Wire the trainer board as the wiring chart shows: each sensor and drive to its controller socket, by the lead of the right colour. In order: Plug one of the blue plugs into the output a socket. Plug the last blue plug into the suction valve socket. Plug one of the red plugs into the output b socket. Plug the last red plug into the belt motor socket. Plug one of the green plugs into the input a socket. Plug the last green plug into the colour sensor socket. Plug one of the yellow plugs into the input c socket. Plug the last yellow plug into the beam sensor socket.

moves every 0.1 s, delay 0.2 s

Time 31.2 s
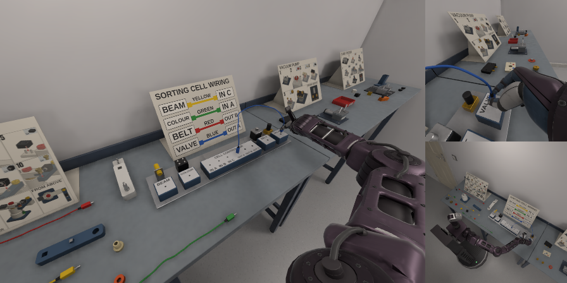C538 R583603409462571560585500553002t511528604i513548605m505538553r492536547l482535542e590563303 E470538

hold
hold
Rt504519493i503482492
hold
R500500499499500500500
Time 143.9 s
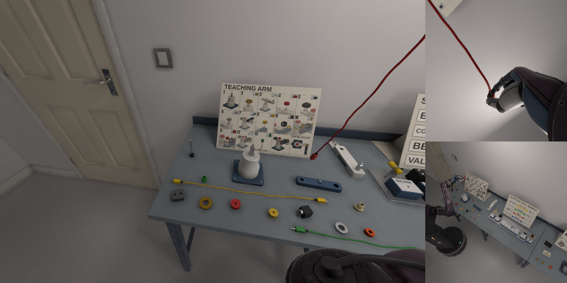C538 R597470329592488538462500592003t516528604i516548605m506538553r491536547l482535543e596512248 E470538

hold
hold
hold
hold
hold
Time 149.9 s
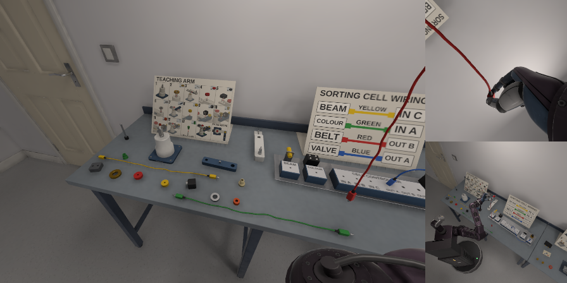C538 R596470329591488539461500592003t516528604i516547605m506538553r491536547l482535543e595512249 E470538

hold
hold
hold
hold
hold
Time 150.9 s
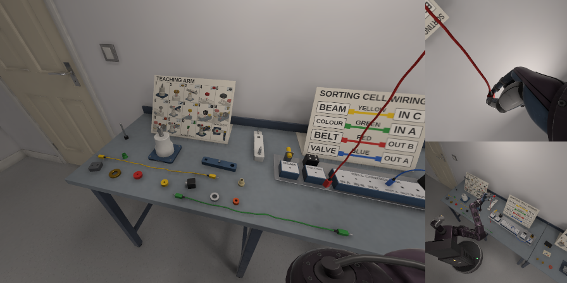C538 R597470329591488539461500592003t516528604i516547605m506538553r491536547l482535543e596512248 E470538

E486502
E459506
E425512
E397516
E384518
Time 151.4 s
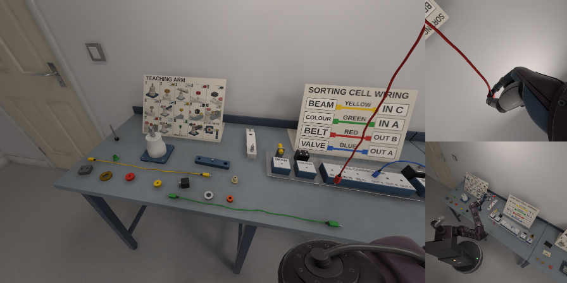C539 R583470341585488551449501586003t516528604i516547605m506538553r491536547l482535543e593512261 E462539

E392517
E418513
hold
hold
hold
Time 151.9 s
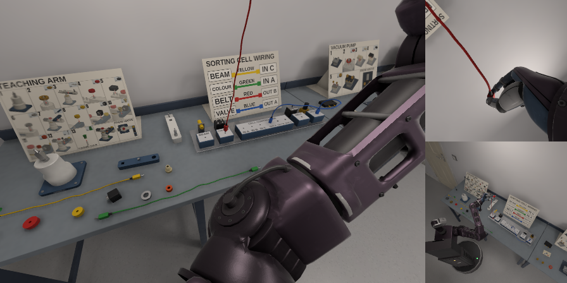C543 R519468368551488585414500551003t516528604i516547605m506538553r491536547l482535543e566510302 E434544

hold
hold
hold
hold
hold
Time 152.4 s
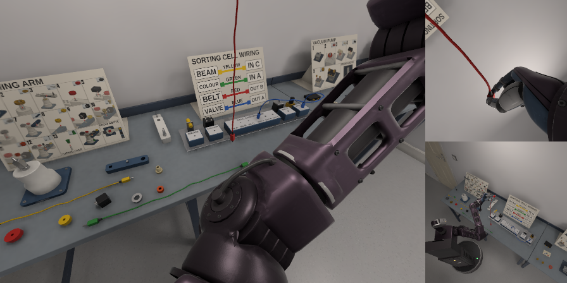C544 R515468368549488587413501549003t516528604i516547605m506538553r491536547l482535543e564510304 E432544

hold
hold
hold
hold
hold
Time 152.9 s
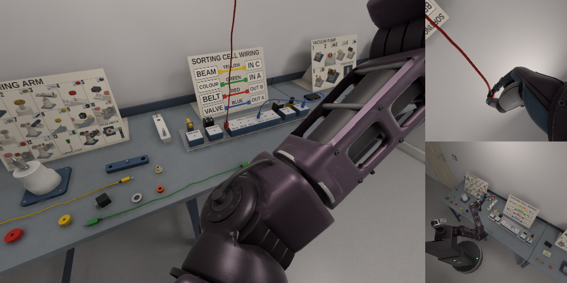C544 R515468368549488587413501549003t516528604i516547605m506538553r491536547l482535543e564510304 E432544

hold
hold
hold
hold
R496508496497501502500
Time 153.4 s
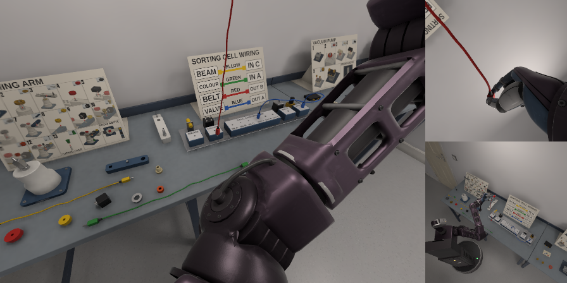C544 R515468368549488587413500549003t516528604i516547605m506538553r491536547l482535543e564510304 E432544

R494518492493501504500
R492526489489501506500e502499495
R492530488488502507500e503494488
R493529488488502507500e503493487
R493527489489502507500e502494488
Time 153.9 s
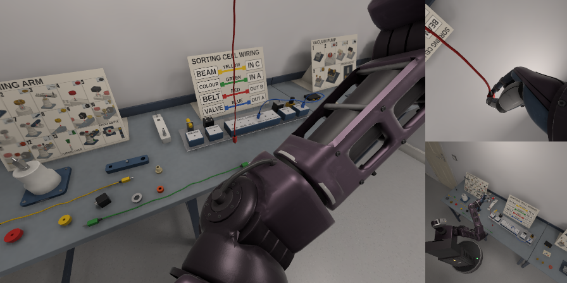C544 R513476365550500587413500550003t516528604i516547605m506538553r491536547l482535543e565510303 E432544

R494520492491501505500e501495490
R495515494493501504500e501496491
R497511496e502499496
R498509498e503503499
R499508500
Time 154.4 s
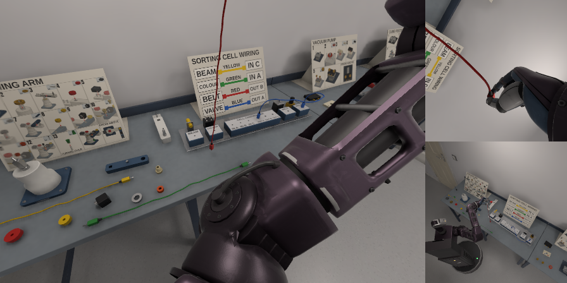C544 R511488361552518584415500553003t516528604i516547605m506538553r491536547l482535543e566507297 E432544

R498508500
R498507499
R498507499
R499507499
R499507499
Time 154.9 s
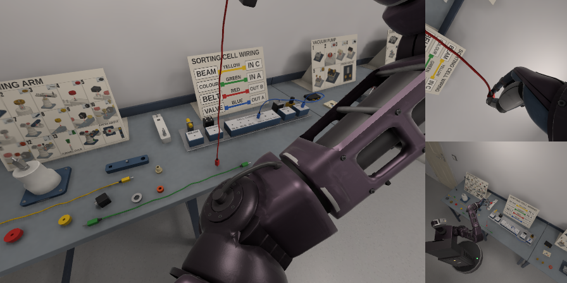C544 R511492361552518584415500552003t516528604i516547605m506538553r491536547l482535543e567508297 E432544

R498507499
R499508499
R501510500499501501500
R506511501497502502500
R513512503494505504500e505503495
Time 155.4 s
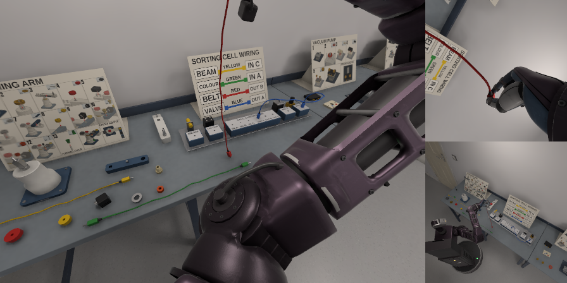C544 R512497361552519583415500553003t516528604i516547605m506538553r491536547l482535543e568511298 E432544

R521514504491508506500e506498485
R527514505489510508500e506499485
R530514505488511509500
R529514507488511509500
R528514507490511509500
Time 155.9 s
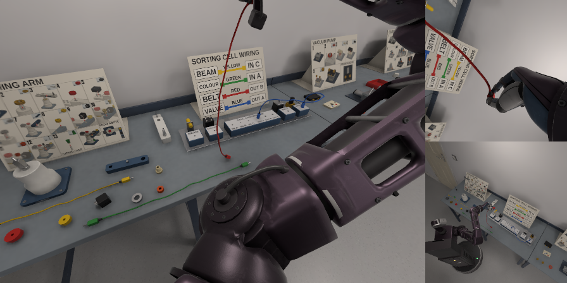C544 R522504363558534574422500562003t516528604i516547605m506538553r491536547l482535543e571511294 E432544

R523512505492509508500e505505496
R518509504494507506500e504503496
R509504502496503504500e501501498
hold
R498500500500500500500
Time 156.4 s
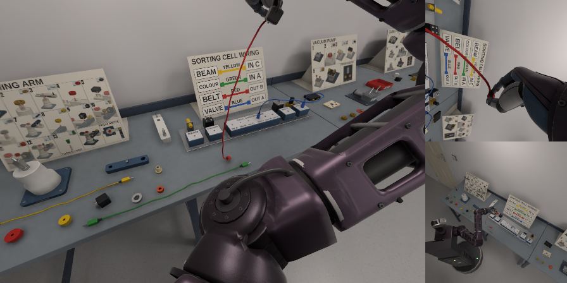C544 R535511366562553557432500573003t516528604i516547605m506538553r491536547l482535543e573514291 E432544

hold
R498499499
hold
hold
hold
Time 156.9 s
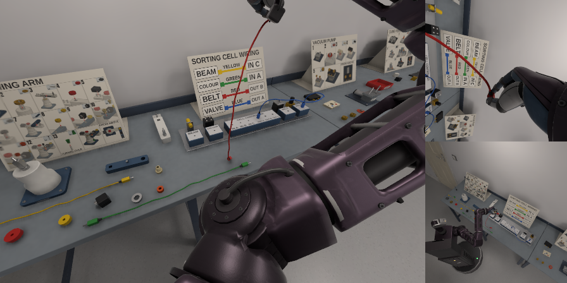C544 R535510366562553557432500573003t516528604i516547605m506538553r491536547l482535543e573514291 E432544

hold
hold
hold
hold
hold
Rt501515495i500483492
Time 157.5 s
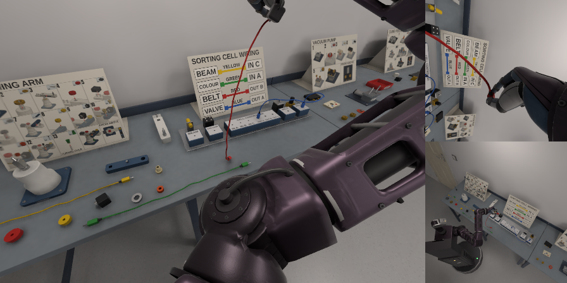C544 R535510366562553557432500573003t516528604i516547605m506538553r491536547l482535543e573514291 E432544

R499500500
R507499506499499501500
R516498514498498502500t503516494i497482491
R528497524497496503500
R535497532496494504500t506516494
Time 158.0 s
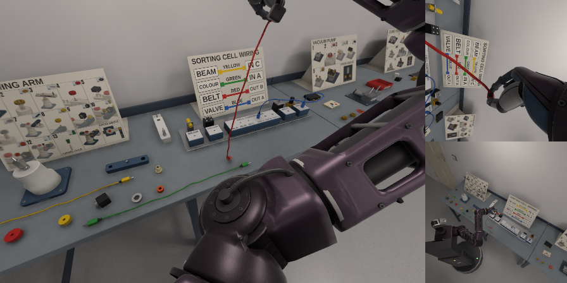C544 R537510368561554557432500573002t513527604i520546605m506538553r491536547l482535543e574516292 E432544

R540497537495494504500i500483492
R541498540495494505500
R540503541493497506500t502517494i502485493
R537509540492501508500e484494524
R529517535490506509500t498516495e482491522
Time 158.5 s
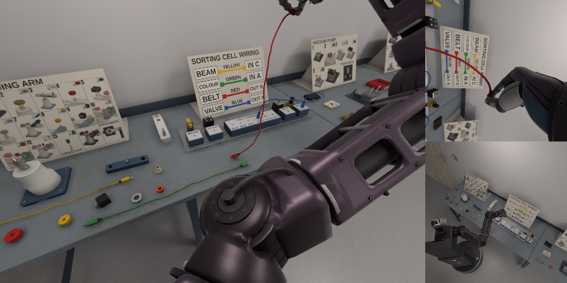C544 R555510385550564558425500566003t519527604i514546605m506538553r491536547l482535543e573522302 E432544

R520522530490510510500i498483492e480491522
R511526524490513510500i497482491e482493520
R505527519491515510500t504516494e484497518
R500527513492516510500e489502515
R498528510492516511500i502485494e490501512
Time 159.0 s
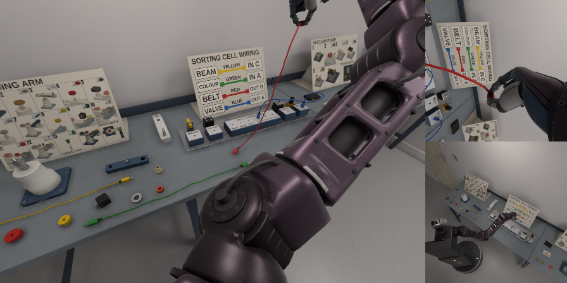C544 R567519399545580541433500574002t514527604i519547605m506538553r491536547l482535543e565518310 E432544

R496528508493516512500e492501510
R496528507494516512500t499516494i501485493
R495529507495515512500i497481491
R496529506495514512500
R497529505495514513500i503484493
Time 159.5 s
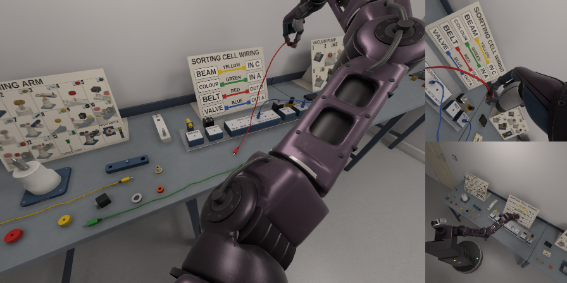C544 R567535405534593516458500591003t516528604i515548605m506538553r491536547l482535543e561520317 E432544

R497528504496514514500
R497529504496514515500
R498529504497514515500
R499529503498513515500
R499529502498512516500
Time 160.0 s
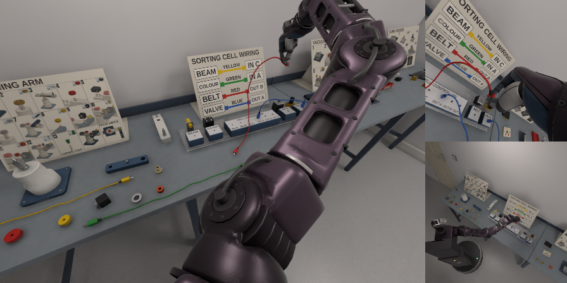C544 R565549407515599503479500598003t517527604i514547605m506538553r491536547l482535543e562526320 E432544

R500529501499512516500
R500529501500512516500e509519498
R500529500501511517500t499516494e510517496
R500529500501511517500e509519495
R501529499502511517500e511523494
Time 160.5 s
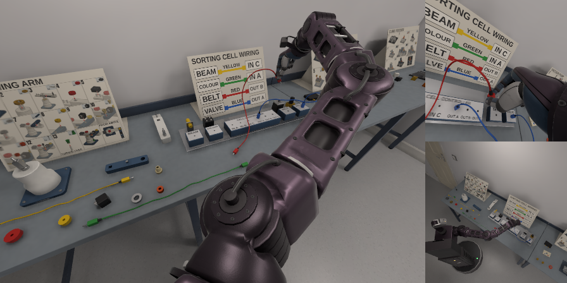C544 R565564408487599500501500600003t517527604i514547605m506538553r491536547l482535543e565536320 E432544

R501529499502511517500
R501530499503510517500
R501530499504510517500
R501528498505510517500
R500527498505510517500t499516495
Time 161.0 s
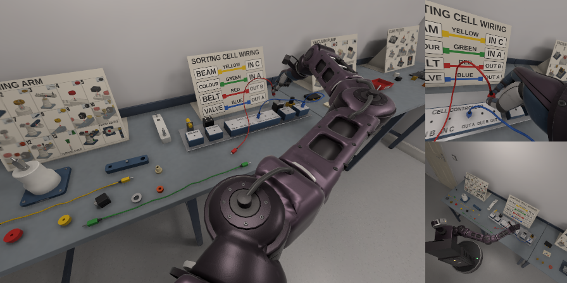C544 R565581409456590510521500598003t516527604i514547605m506538553r491536547l482535543e572549314 E432544

R500529498505510516500t499517494i503482492
R500531499505509514500
R499530499504506510500
R499527499502503505500
R499517499
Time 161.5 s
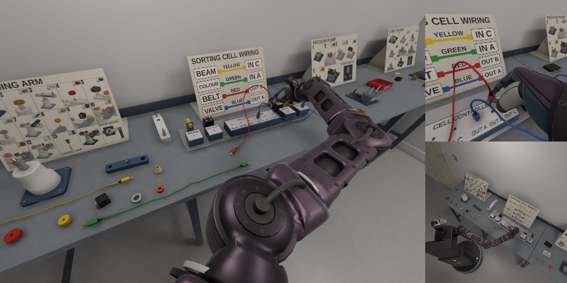C544 R565594409438575524536500593003t513527604i516547605m506538553r491536547l482535543e575561310 E432544

R499507498500501500500
hold
hold
hold
hold
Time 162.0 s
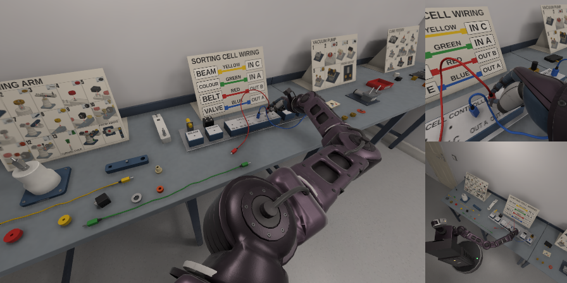C544 R565601409435571528539500592002t511528604i516547605m506538553r491536547l482535543e575568309 E432544

hold
hold
hold
R499501501496500501500
R498503502491500503500
R498504503489500504500
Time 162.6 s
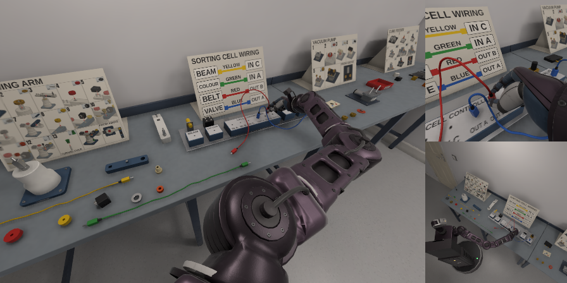C544 R565601409435571527539502592002t511528604i516547605m506538553r491536547l482535543e574567309 E432544

R498503503491500503500
R498503501494500502500
R498504500
R499506499
R498505499
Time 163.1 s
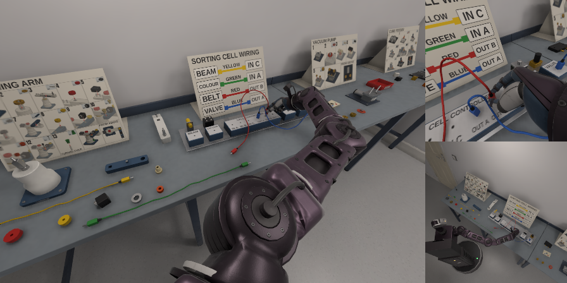C544 R565603410431571517539516591002t511528604i516547605m506538553r491536547l482535543e571565315 E432544

R498503499
hold
R499502499
hold
hold
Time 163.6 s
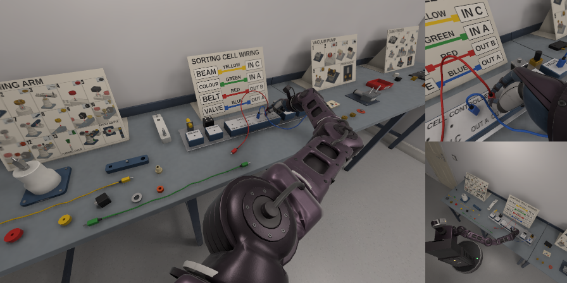C544 R565605410431570517539516591002t512528604i517547605m506538553r491536547l482535543e570566316 E432544

hold
hold
R498504499t504524490i502475487
R498508499t504527488i502473485
R498510498
R498511498t504528487i504473484
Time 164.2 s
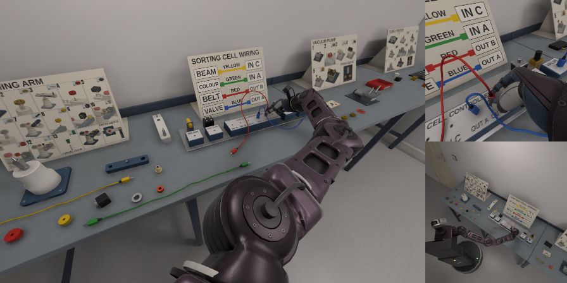C544 R564605410431570517539515591002t512528604i515547605m506538553r491536547l482535543e570567316 E432544

R498513498
R498512499
R498511498
hold
hold
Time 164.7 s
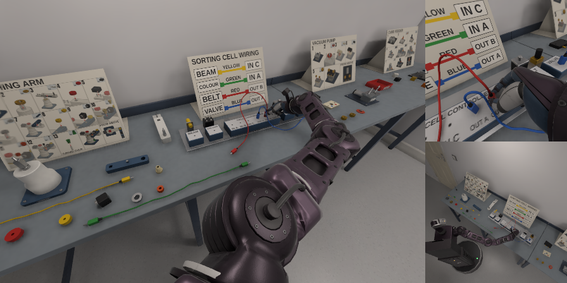C544 R564607411431570518539515591002t512528604i515546605m506538553r491536547l482535543e569569317 E432544

hold
hold
hold
R499506499
R499503499
R499501500
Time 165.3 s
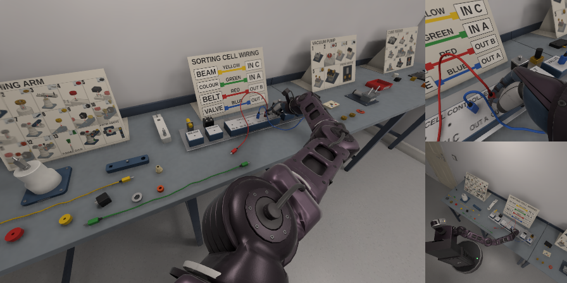C544 R564607411431570518539515591002t513528604i515547605m506538553r491536547l482535543e569569317 E432544

R499498500
R499497500
R499497499
hold
hold
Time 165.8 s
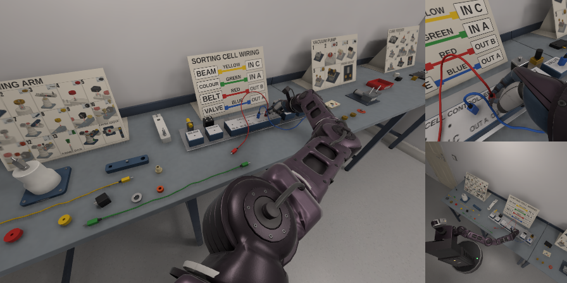C544 R565606410431571517539516591002t511527604i514546605m506538553r491536547l482535543e570567316 E432544

Rt505526489i504475487r500500501l500500501
Rt503513496i501489495m500500502r500499503l501499503
Rt502498500i499506500m500499505r500498507l501498506
Rt502493501i499512500m500499505r500499505l500499504
Rt502492500i499512500
Rt502492500m500500502r500500502l500500501
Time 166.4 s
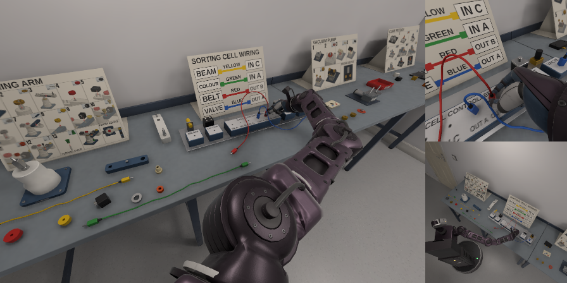C544 R564606410431571517539516591005t511526604i513549605m506537556r491534552l482533547e570567316 E432544

Rt501497500i500503500m500500502l500500501
R498499499
R502494498t500501500i500499500m500500502r500500501l500500501
R509485496m500500503
R515473493m500500502l501500501
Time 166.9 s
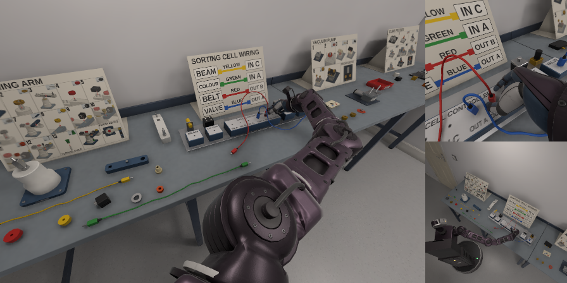C544 R565605410431571517539516591016t513519604i513560605m506537560r491534555l481533549e570567316 E432544

R518461491501499500500
R510453489501498500500
R494448488500497500500e510470490
R480448487500496500500
R474447486501495500500
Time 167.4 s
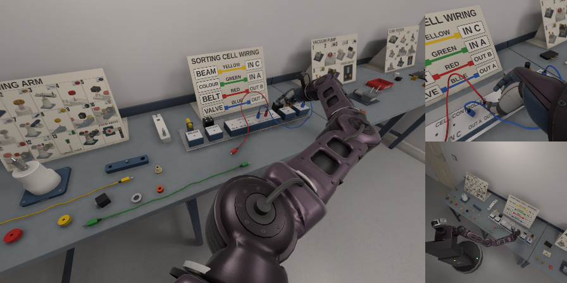C544 R570586406431571516537515592016t513520604i513559605m506537562r491534555l482533550e574556312 E432544

R474447486501495500500
R474448487501495500500
R473450486500494501500
R470451485501493501500
R466456481501490500500
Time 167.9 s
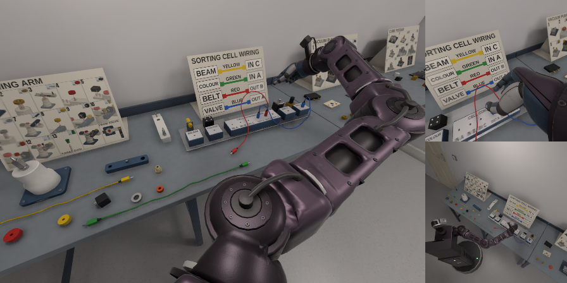C544 R558560399431571511529514595016t513520604i513559605m506537562r491534555l482533550e577542307 E432544

R461464477502486500500
R457475474502483500500
R456487473502481501500e502500497
R457496473502480501500
R458503473502479501500
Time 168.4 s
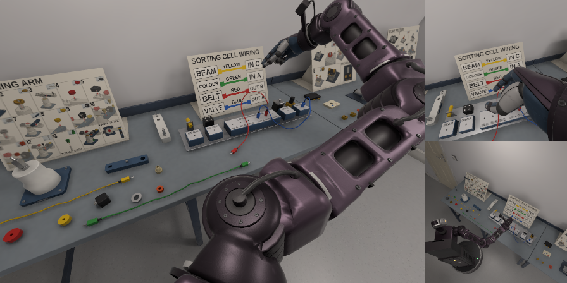C544 R539544388430571496506511599016t513520604i513559605m506537562r491534555l482533550e577536304 E432544

R459507474502479501500
R458510474502478501500
R459510474502479501500
R458510473502479501500
R461509474502480501500
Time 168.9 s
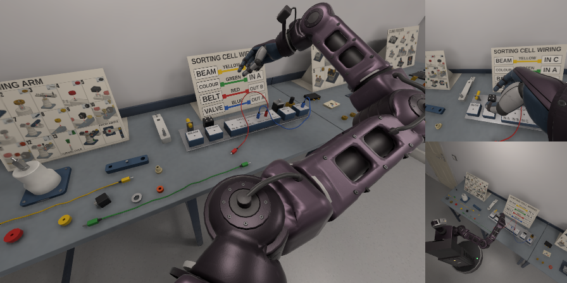C544 R521547375434571476474508596016t513520604i513559605m506537562r491534555l482533550e578541305 E432544

R464509476501481501500
R473506483501486501500
R485503491
hold
hold
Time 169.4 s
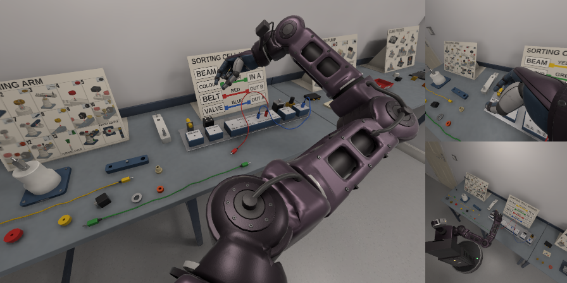C544 R505551364442571460447505585016t513520604i513559605m506537562r491534555l482533550e576546309 E432544

R499499500500500500500
R499500500 B500500499
B500498489
R499500499 B500496472
B501493454
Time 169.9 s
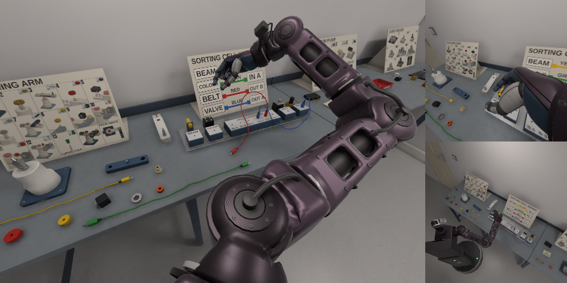C544 R505551364442571460447505584016t513520604i513559605m506537562r491534555l482533550e575547310 E432544

B501492445
B501492448
B500494459
B500497477
hold
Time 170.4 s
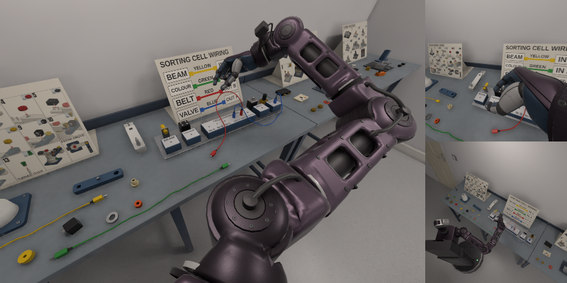C544 R505551364442571460447505585016t513520604i513559605m506537562r491534555l482533550e575547309 E432544

hold
hold
hold
hold
hold
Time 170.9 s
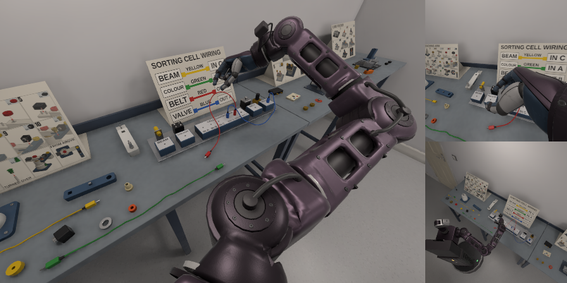C544 R505551364442571460447505585016t513520604i513559605m506537562r491534555l482533550e576547310 E432544

R488504498500496500500
R478511497501491500500
R474526497501487501500
R478540496501486501500
R486549495501486501500
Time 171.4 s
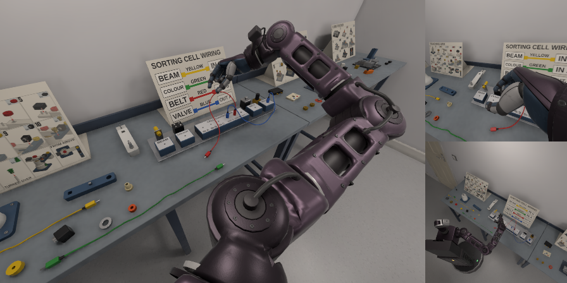C544 R499556363446571454438504579016t513520604i513559605m506537562r491534555l482533550e573549314 E432544

R492553494501487501500
R498556494501488501500
R502556494501489501500
R508555495501491500500
R512554496501493500500
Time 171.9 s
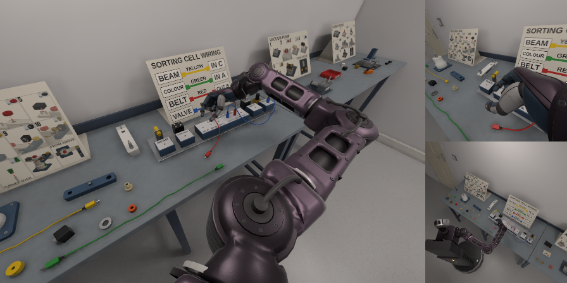C544 R496583360456570444422501563016t513520604i513559605m506537562r491534555l482533550e571559316 E432544

R515550497501496500500
R515547497501497500500
R510538498
R504528499
R499515500
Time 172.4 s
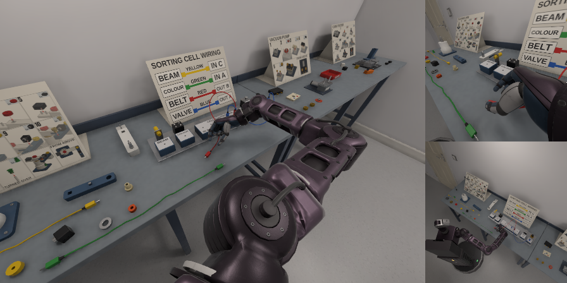C544 R503606358460570441417500556016t513520604i513559605m506537562r491534555l482533550e571567314 E432544

hold
R499500499
R499499499500500499500
hold
hold
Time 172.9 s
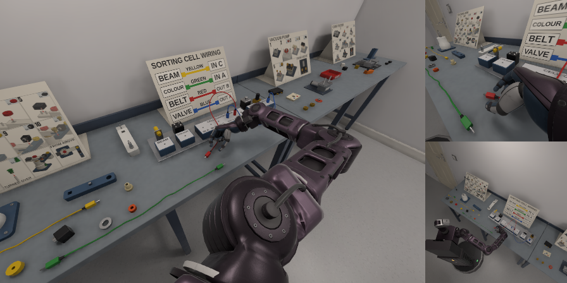C544 R503611358460571442417500556016t513520604i513559605m506537562r491534555l482533550e571569314 E432544

R490507500
R482514501
R481518502
R486517501
R493514500
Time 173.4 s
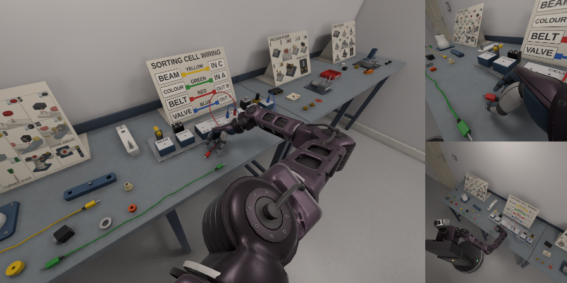C544 R499615359460571441417500556016t513520604i513559605m506537562r491534555l482533550e569570316 E432544

R497510499
R499505499
R499502499500499500500
hold
Rt500504500i500496500
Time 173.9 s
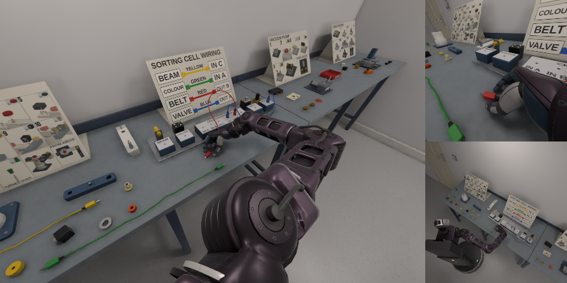C544 R497620359460571441417500556016t513520604i513559605m506537562r491534555l482533550e566573318 E432544

hold
Ri500496500
Rt500503500i500496500
Rt499503500i500496500
Ri500495500
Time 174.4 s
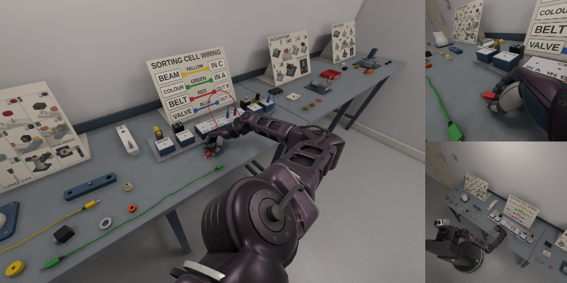C544 R497620359461571441417500556009t513524604i513554605m506537562r491534555l482533550e566573318 E432544

Rt500503500i501495500
Rt500503500i501495500
Rt500504500i501495500
Rt500504499i500495498
Rt501512496i502487495m500500498r500500498l500500499
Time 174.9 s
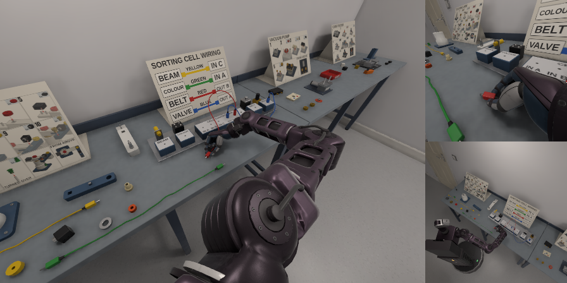C544 R497620359461571441417500556004t513526604i513550606m506537562r491534555l482533550e566573318 E432544

Rt502519493i503481492m500500497l500500498
R500494499t502519493r500500498
R500485498t501513496i501486495m500500497r500500498l501500498
R501475497t501509498i498491497r500500498l501500498
R501467496m500500497r500500498
